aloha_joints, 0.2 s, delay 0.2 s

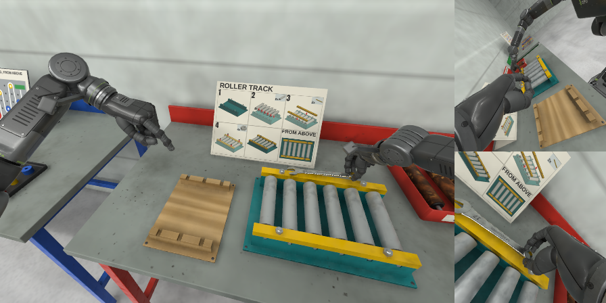R joints 102 40 -118 75 75 -40 42, 653 -267 93, 3 -3 -100, 100 9 2, 17, tips 14 31 124, 24 62 125, 5 64 125, -10 43 56, -22 42 50. L joints 72 56 -43 78 121 -96 -62, 474 289 254, 0 -26 -97, 0 97 -26, 0, tips 32 -78 95, 28 -109 121, 5 -40 64, -10 -38 59, -22 -37 55. Torso joints 277. Base. Camera 106 18 571, 76 16 -63, 20 -98 -1
[1.259, 0.969, -0.746, 1.365, 2.115, -1.672, -1.077, 0.00, 0.032, -0.078, 0.095, 0.028, -0.109, 0.121, 0.005, -0.040, 0.064, -0.010, -0.038, 0.059, -0.022, -0.037, 0.055, 1.786, 0.691, -2.058, 1.307, 1.314, -0.691, 0.737, 0.18, 0.014, 0.031, 0.124, 0.024, 0.062, 0.125, 0.005, 0.064, 0.125, -0.010, 0.043, 0.056, -0.022, 0.042, 0.050, 0.277, 0.000, 0.000, 0.000]

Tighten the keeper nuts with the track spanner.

[1.258, 0.969, -0.746, 1.365, 2.115, -1.672, -1.077, 0.00, 0.032, -0.078, 0.094, 0.028, -0.109, 0.122, 0.005, -0.040, 0.064, -0.010, -0.037, 0.058, -0.021, -0.037, 0.055, 1.753, 0.683, -2.034, 1.267, 1.355, -0.644, 0.681, 0.02, 0.016, 0.057, 0.113, 0.022, 0.049, 0.121, 0.006, 0.048, 0.118, -0.010, 0.043, 0.056, -0.022, 0.042, 0.050, 0.277, 0.000, 0.000, 0.000]
